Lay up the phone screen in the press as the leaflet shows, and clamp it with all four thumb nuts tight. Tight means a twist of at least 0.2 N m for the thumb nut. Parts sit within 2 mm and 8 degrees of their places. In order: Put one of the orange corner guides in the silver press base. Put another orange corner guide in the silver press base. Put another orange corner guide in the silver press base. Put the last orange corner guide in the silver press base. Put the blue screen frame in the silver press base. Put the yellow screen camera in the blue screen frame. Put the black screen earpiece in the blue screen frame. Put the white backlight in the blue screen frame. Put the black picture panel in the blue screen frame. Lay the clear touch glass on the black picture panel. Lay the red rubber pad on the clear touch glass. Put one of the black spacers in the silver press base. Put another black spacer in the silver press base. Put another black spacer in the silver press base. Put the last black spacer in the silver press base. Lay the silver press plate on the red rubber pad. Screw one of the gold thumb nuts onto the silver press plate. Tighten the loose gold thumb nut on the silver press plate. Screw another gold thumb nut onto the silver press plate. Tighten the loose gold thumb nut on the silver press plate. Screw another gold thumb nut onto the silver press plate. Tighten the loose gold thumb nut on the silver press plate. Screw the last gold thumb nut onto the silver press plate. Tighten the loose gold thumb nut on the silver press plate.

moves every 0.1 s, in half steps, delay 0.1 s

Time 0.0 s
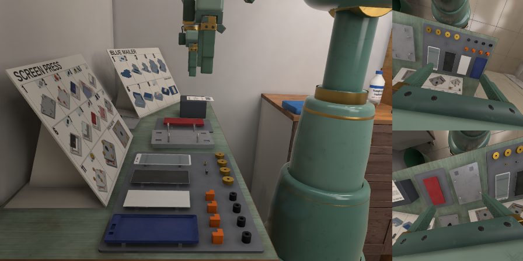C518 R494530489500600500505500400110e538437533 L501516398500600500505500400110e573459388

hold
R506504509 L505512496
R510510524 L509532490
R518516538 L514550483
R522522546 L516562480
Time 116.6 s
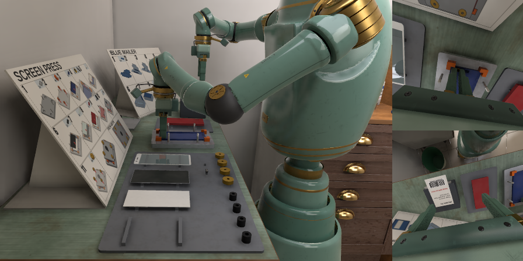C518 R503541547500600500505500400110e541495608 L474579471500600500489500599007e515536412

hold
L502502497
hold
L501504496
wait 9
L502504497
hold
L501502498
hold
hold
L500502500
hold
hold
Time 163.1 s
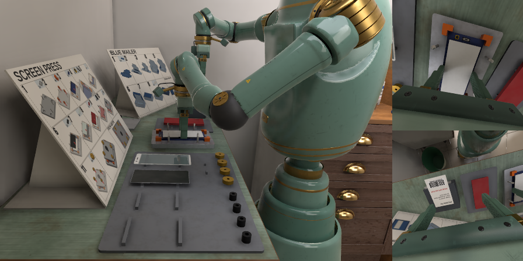C518 R503541546500600500505500400110e541495608 L489578477500600500488500599062e518540413

hold
L500500500
L500502500500502500500
hold
hold
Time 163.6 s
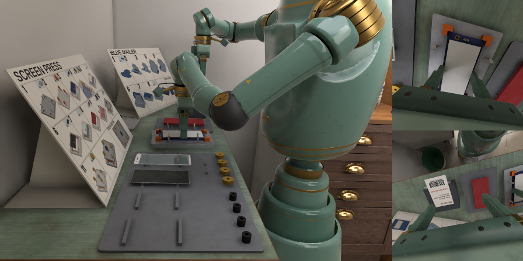C518 R503541546500600500505500400110e541495608 L489578477500600501488499599062e518540413

hold
hold
L501500498
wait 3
L503500499
hold
L502500501
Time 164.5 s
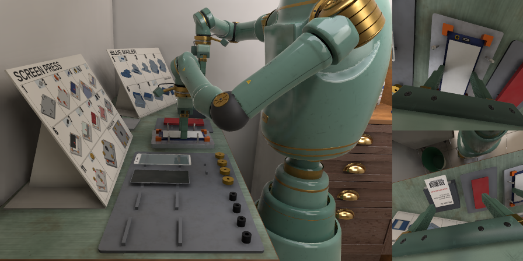C518 R503541546500600500505500400110e541495608 L490578477500600501489499599062e518540413

hold
hold
L500500500500500500515
L500500500500500500505
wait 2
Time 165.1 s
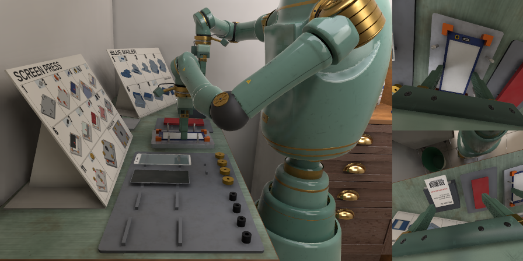C518 R504541546500600500505500400110e541495608 L490578477500600500489500599067e518540413

hold
hold
L501490498
L501478496500500500504
L495458475
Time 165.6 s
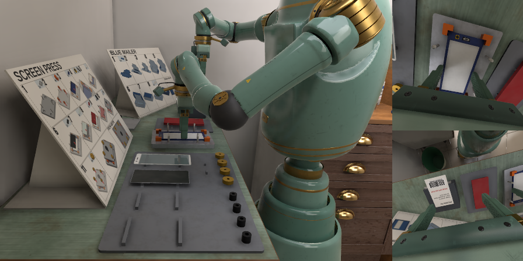C518 R503541546500600500505500400110e541495608 L490577477500600500489500599069e518540412

L493446449
L492460427500502500500
L489484413e502476419
L485496408498502499500
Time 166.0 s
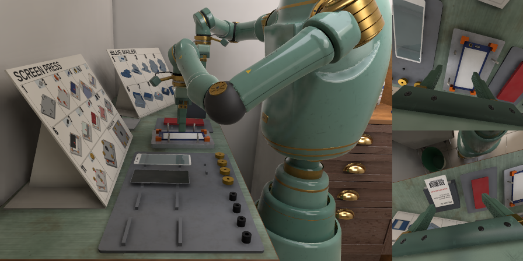C518 R503541546500600500505500400110e542495608 L488569465500600501490499599071e514533402

L484502409498504499503
L487504409
L489502408500502500500
L489498408500502500500e537502438
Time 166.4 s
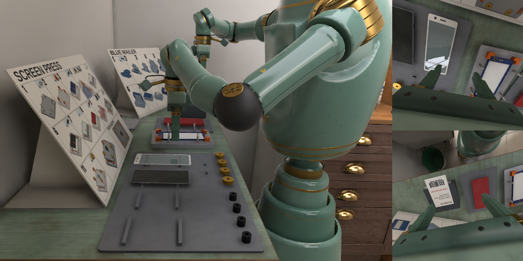C518 R503541546500600500505500400110e542495608 L484569445500600500491500600074e518531386

L489498406498504499500e538502444
L490500404
L490504404500502500503
L491510407500502500500
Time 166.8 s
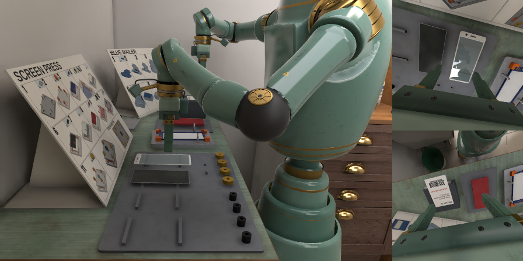C518 R503541546500600500505500400110e542495608 L482569424500600500494500600074e526531373

L489516413
L490530436
L496542456e532528500
L499534480
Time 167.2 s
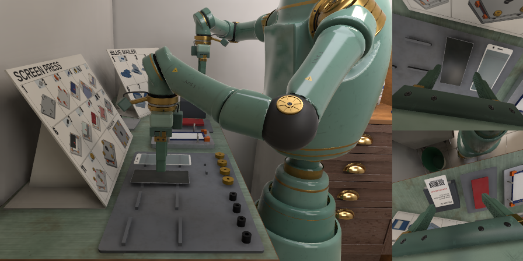C518 R503541546500600500505500400110e542495608 L479574408500600501494499600077e535532365

L501520496
L502508501
hold
L500500500
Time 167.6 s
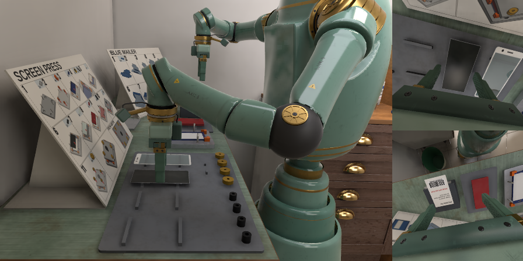C518 R503541546500600500505500400110e542495608 L480578406500600500494500600077e538536366

hold
L500500500500500500503
L502504501
L501510503500500500497
L501512503
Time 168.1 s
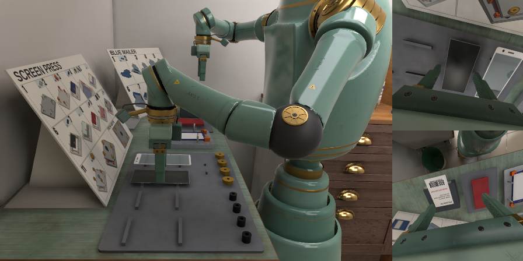C518 R503541546500600500505500400110e541495608 L479579406500600500494500600077e538536366

L502510501
L502506501
hold
hold
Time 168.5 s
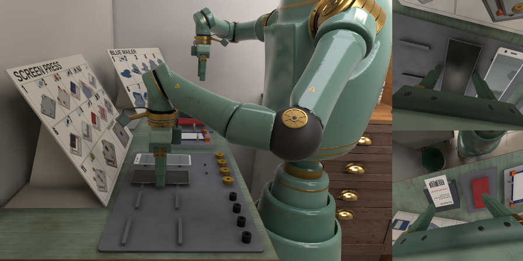C518 R503541546500600500505500400110e541495608 L479581407500600500494500600074e539537367

hold
hold
L500500500500500500497
L502500501500500500508
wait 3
L501500498500500500508
hold
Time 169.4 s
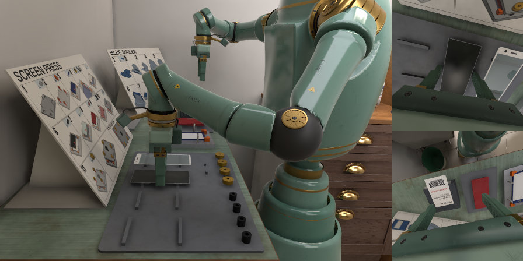C518 R503541546500600500505500400110e541495608 L480581407500600500494500600072e539538367

hold
hold
L500498500500500500497
L500498500500500500496
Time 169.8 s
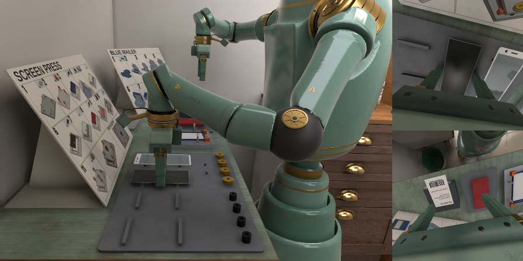C518 R503541546500600500505500400110e541495608 L480581407500600500494500600067e539538367

L500500500500500500497
hold
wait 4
L500490500
L502478501
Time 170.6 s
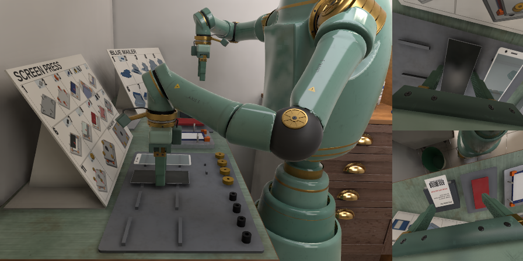C518 R503541546500600500505500400110e541495608 L480581407500600500494500600066e539537367

L504454515
L508436534
L511444558
L513462577
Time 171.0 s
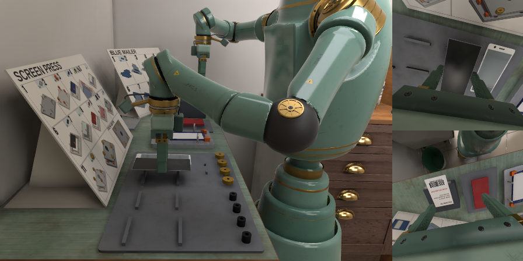C518 R503541546500600500505500400110e541495608 L480572410500600500494500600066e535533365

L514480589500498500500e456496540
L513490595500496500500
L512498597
L509502593500498500500
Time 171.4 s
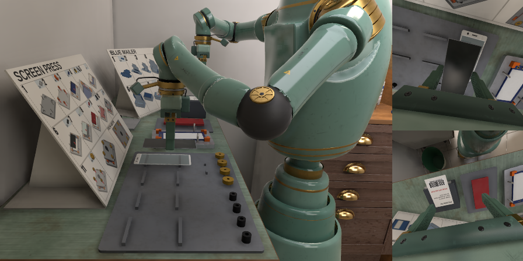C518 R503541546500600500505500400110e541495608 L483567429500600500493500600066e525530373

L511502594502498501500
L514498594503496499500e467506567
L515494592e469504571
L515496592500498500500e472498573
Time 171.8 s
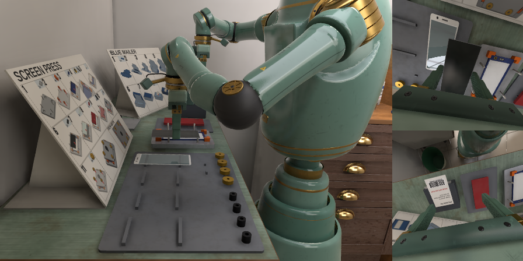C518 R503541546500600500505500400110e541495608 L486567449500600500491500600066e517531387

L517496593e476496575
L517500589502498501500
L512514571
L508526549
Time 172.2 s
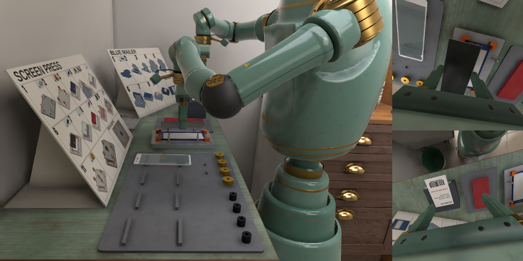C518 R504541547500600500505500400110e541495608 L489567469500600500489500599066e511530403

L505532528
L502532511
L499528504
L499522502
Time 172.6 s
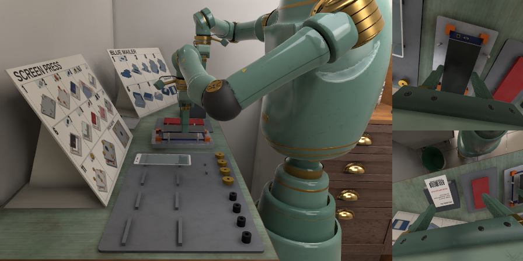C518 R503541546500600500505500400110e541495608 L490574477500600500489500599066e514534410

L500514500
L500506500
L500502500500498500500
hold
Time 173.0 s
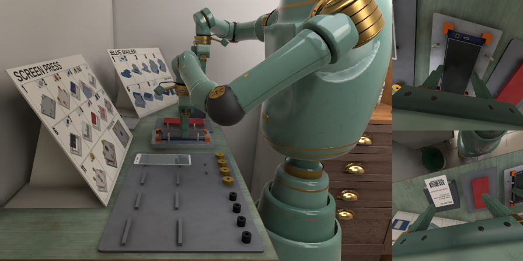C518 R503541546500600500505500400110e541495608 L490577477500600500489500599066e515537411

hold
hold
L500502500e507508504
L499504502
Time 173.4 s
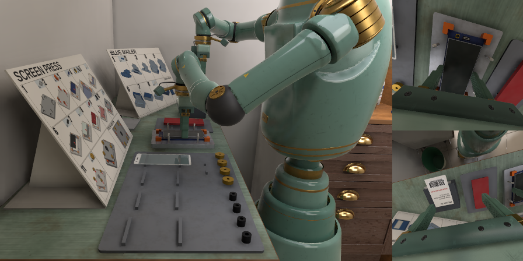C518 R503541546500600500505500400110e542495608 L490577477500600500488500599066e515537411

L501504503
hold
hold
hold
L501498498500502500500
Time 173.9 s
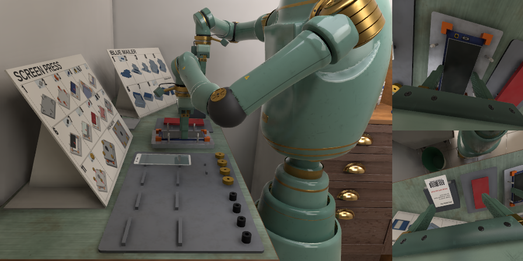C518 R503541546500600500505500400110e542495608 L490578478500600500488500599066e516538412

L501500496
hold
hold
hold
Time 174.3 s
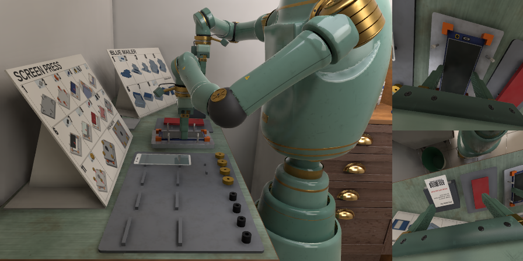C518 R503541546500600500505500400110e542495608 L490578477500600500489500599066e516538411

hold
hold
hold
L502498501500498500500
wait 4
L498498499
hold
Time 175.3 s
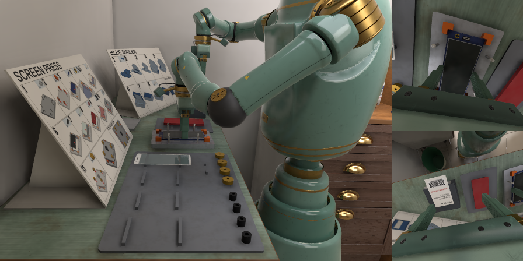C518 R503541546500600500505500400110e542495608 L490578477500600500488500599066e516538411

hold
hold
L503500499
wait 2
L500500500
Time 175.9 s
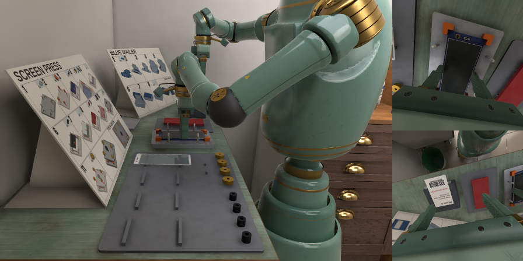C518 R503541546500600500505500400110e542495608 L490578477500600500488500599066e516538411

hold
hold
L500500500500500500504
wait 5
L501492498
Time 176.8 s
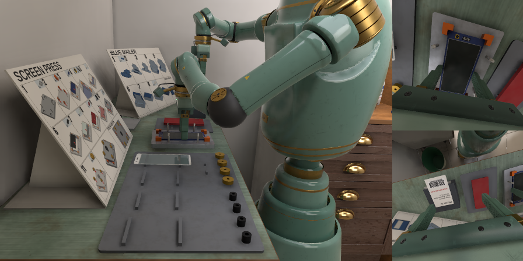C518 R503541546500600500505500400110e542495608 L490578477501600500488500599070e516538411

L499480494500500500504
L495458479
L491444460
L481460439500502500500
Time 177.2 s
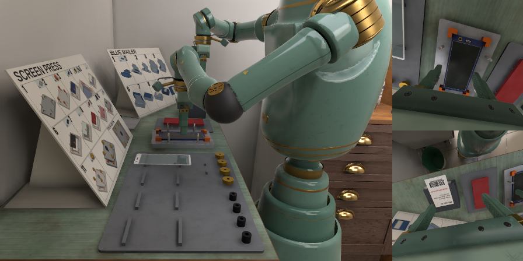C518 R503541547500600500505500400110e542495608 L489572474500600500488500599074e514535409

L472486421500504500503e507496440
L472500413500506500500e520506439
L474502413e521504440
L476500414498504499500e522500442
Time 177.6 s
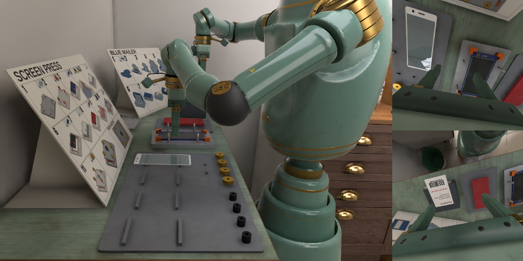C518 R503541546500600500505500400110e542495608 L483569457500600501492499600077e514532396

L476500414498504499500e523500445
L478506415500504500500
L483518418500504500505
L491534438
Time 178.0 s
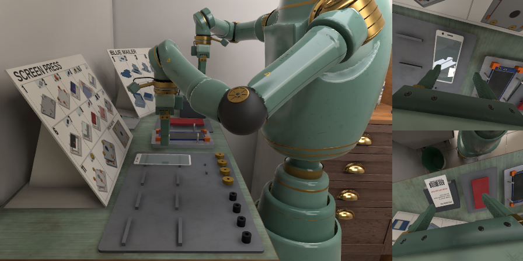C518 R503541546500600500505500400110e542495608 L478570438500600501494499600077e520533384

L497544464497500501497
L500536486
L499520497
hold
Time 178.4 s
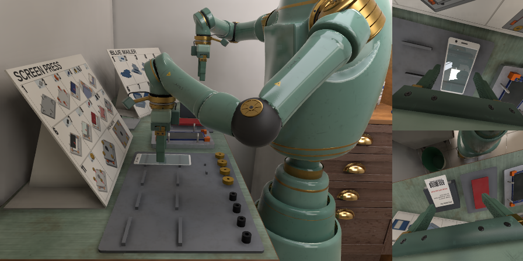C518 R503541546500600500505500400110e542495608 L477578432500600500495500600079e526537381

hold
hold
L502506501502500501503
L502512501502500501497
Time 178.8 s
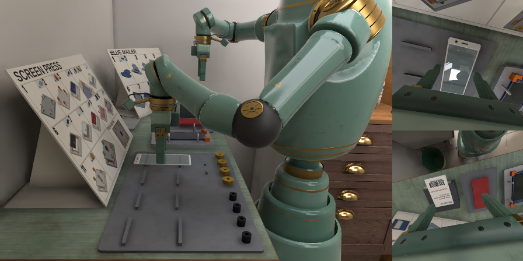C518 R503541546500600500505500400110e541495608 L477578432500600500495500600080e526538381

L502514501500498500497e508514510
L500512500
L500506500500500500497
hold
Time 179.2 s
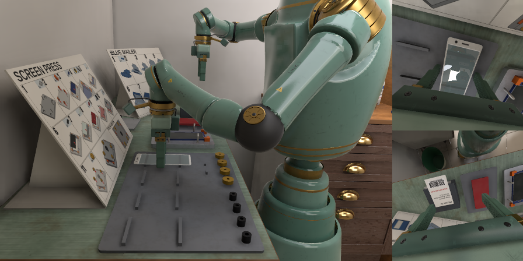C518 R503541546500600500505500400110e541495608 L477581432500600500494500600079e528540382

hold
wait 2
L500500500500500500497
L500500500500500500496
L502500501500500500497
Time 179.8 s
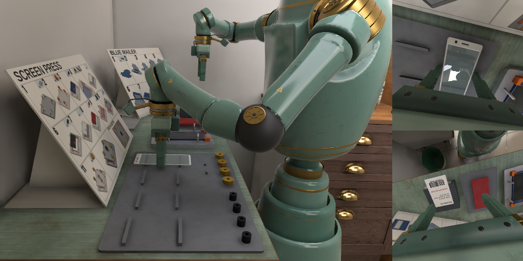C518 R503541546500600500505500400110e541495608 L477581432500600500494500600073e528540382

hold
L502498501500500500497
L500498500
hold
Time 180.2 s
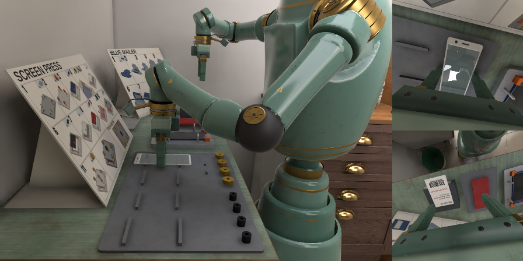C518 R503541546500600500505500400110e541495608 L477581432500600500494500600069e528540382

hold
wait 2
L503490499
L503474502
L505446511
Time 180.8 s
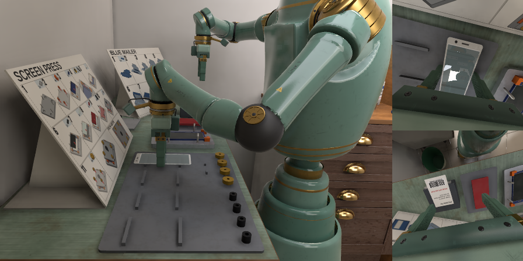C518 R503541546500600500505500400110e541495608 L477581432500600500494500600069e528540382

L508428527
L515440556500498500500
L523466583500496500500
L526486597500496500500e464492560
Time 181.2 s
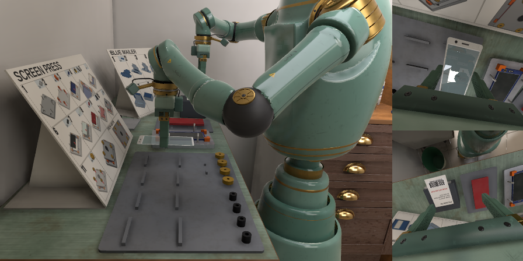C518 R503541546500600500505500400110e541495608 L479569438500600500494500600069e521532382

L525494599501496498500e469498568
L526498597501496498500e474498571
L524500596500496500500e478500575
L518508587500496500500
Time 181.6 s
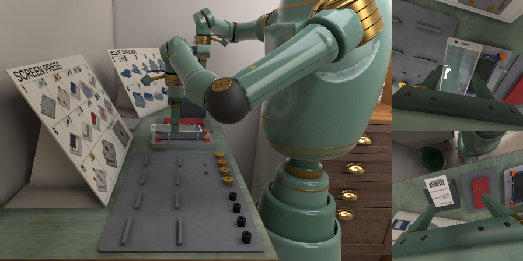C518 R503541546500600500505500400110e541495608 L485567460500600500491500600069e513530396

L513518574
L507528551
L504534529502500501500
L502532511
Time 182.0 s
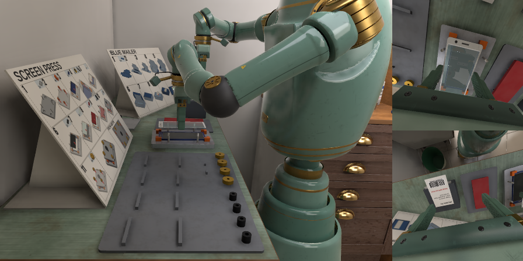C518 R503541547500600500505500400110e541495608 L487571476501600499489501599069e512532410

L500526500
L499516497
L501508498
hold
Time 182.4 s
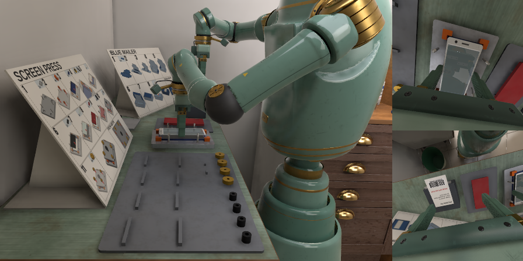C518 R503541546500600500505500400110e541495608 L488577477500600500489500599069e515536412

hold
hold
L501502498
L501506498
hold
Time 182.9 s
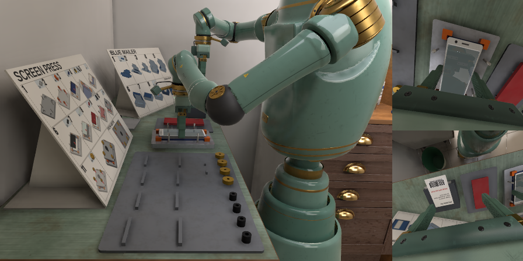C518 R503541546500600500505500400110e542495608 L488577477500600500489500599069e515537412

hold
hold
L501502498
L500504500
L500504500
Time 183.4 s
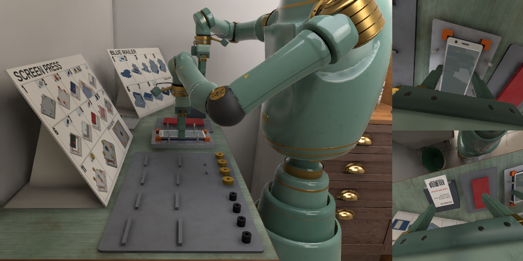C518 R503541546500600500505500400110e542495608 L488578477500600500489500599069e516537412

L500500500
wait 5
L503500499
Le505506503
hold
